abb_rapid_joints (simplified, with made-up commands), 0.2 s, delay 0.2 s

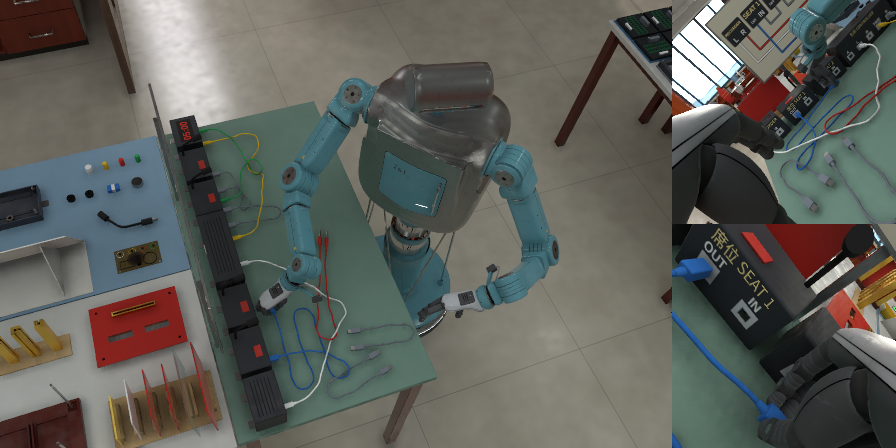R joints 54 15 -58 66 8 -83 75, 598 -195 35, -4 -9 -99, 83 -55 2, 10, tips 15 33 124, 20 58 125, 5 58 125. L joints 7 36 10 122 73 -77 -32, 422 255 183, 19 -23 -96, -61 73 -30, 96, tips 15 12 123, 21 -106 124, 4 -106 125. Torso joints 346. Base. Camera 1250 321 1795, -49 -24 -84, -51 86 4
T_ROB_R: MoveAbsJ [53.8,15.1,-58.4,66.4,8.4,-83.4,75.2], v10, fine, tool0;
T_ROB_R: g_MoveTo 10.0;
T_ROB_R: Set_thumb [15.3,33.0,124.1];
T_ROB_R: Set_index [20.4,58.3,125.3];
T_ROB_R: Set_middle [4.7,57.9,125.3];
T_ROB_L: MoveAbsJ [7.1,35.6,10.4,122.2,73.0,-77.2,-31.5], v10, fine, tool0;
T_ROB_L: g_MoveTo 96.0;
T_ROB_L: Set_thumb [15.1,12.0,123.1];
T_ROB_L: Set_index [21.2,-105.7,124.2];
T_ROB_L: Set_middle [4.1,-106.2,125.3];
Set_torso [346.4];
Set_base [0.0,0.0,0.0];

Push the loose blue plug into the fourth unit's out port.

T_ROB_R: MoveAbsJ [51.4,29.9,-59.8,89.1,18.3,-77.0,58.6], v500, fine, tool0;
T_ROB_R: g_MoveTo 0.0;
T_ROB_R: Set_thumb [17.3,57.8,114.2];
T_ROB_R: Set_index [20.4,41.5,118.6];
T_ROB_R: Set_middle [5.0,49.0,121.4];
T_ROB_L: MoveAbsJ [7.0,35.6,10.4,122.2,72.9,-77.2,-31.6], v10, fine, tool0;
Set_base [-0.1,-0.1,0.0];
